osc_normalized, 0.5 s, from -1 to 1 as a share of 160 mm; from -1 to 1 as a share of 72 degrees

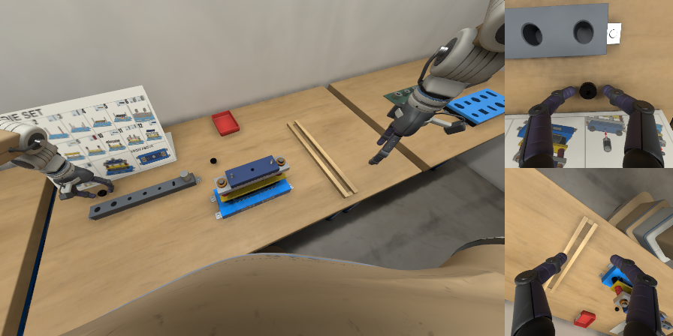R 330 -399 235, 0 0 -100, -71 71 0, 68, tips 0 -43 146, 0 42 147. L 445 512 17, 0 0 -100, -25 97 0, 42, tips 0 29 146, 0 -29 147. Base. Head -9 56. Camera 89 -11 597, 55 -8 -83, -15 -99 0

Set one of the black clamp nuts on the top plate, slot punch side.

[0.000, 0.000, 0.000, 0.000, 0.000, 0.000, -0.07, 0.000, 0.000, 0.000, 0.000, 0.000, 0.000, 0.000, 0.000, 0.000, 0.000, 0.000, 0.000, 0.61, 0.000, -0.050, 0.000, 0.000, 0.056, 0.001, 0.000, 0.000, 0.000, 0.000, 0.000]
